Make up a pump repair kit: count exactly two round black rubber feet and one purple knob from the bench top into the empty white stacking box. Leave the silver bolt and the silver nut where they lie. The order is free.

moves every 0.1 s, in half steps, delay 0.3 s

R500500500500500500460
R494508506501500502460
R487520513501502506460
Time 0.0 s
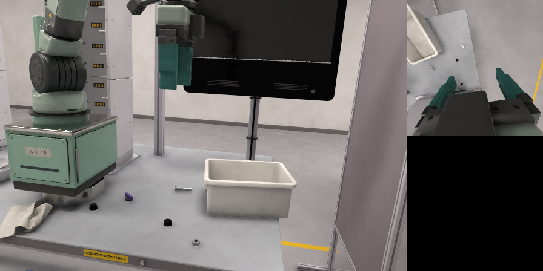C514 R489514391500600500481500402094e429431442

R477536524503504512460
R468550532503504517467
R460562539504506521500
R453572546506506525500
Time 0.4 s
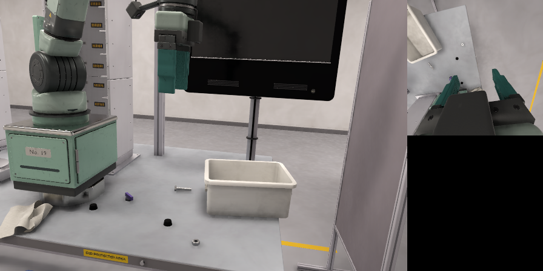C514 R487517393497600501480500402070e429431442

R449580550507506526500
R450580552507508526500
R450580552507508526500
R447578551507508526500
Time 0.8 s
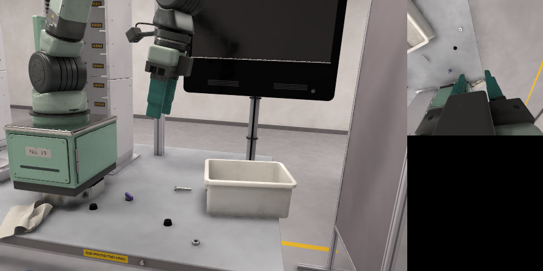C514 R478532403480598505476500403044e433432442

R446580554507506526500
R448580553509506525500
R452576551509508525500
R448578553510508527500
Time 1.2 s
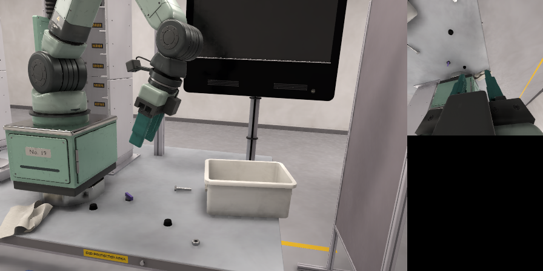C514 R466550414462592512471500404044e441437441

R449578555510506524500
R451578554510508524500
R450578552510508524500
R448578553510506524500
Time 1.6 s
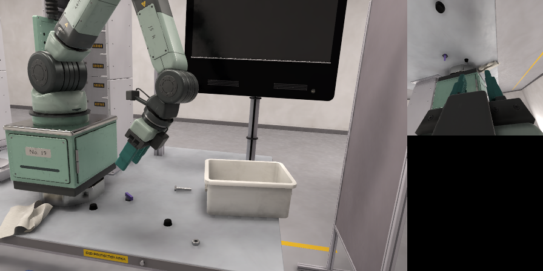C514 R455567426446581520466500406044e453446437

R453570550509506523500
R456566546508506521500
R462556538507506515500
R465546531505504511500
